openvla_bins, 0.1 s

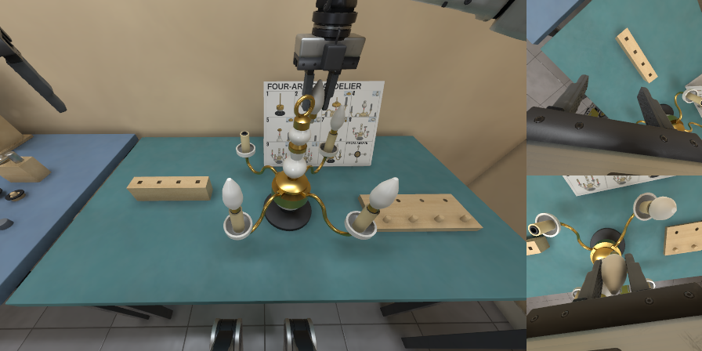R 116 -160 394, 0 70 72, 100 -5 5, 33. L -354 -91 256, -8 53 84, 77 -50 40, 76. Base. Head 0 46. Camera 477, 0 -70 -72

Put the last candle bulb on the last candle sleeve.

114 126 130 128 115 113 0 128 128 128 128 128 128 176 128 128 128 128 128
